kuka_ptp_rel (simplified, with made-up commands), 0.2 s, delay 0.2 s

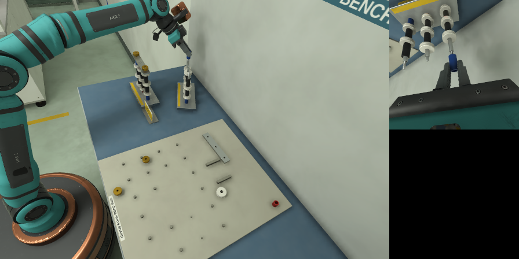R joints -7 13 78 -30 63 53, 892 5 215, 49 -39 -78, 61 79 0, 16. Base. Camera 304 -654 701, 48 45 -75, 76 -64 10

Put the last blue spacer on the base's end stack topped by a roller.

PTP_REL {A1 0.00, A2 0.01, A3 0.22, A4 -0.07, A5 -0.20, A6 0.14}
GRIP(0.0)
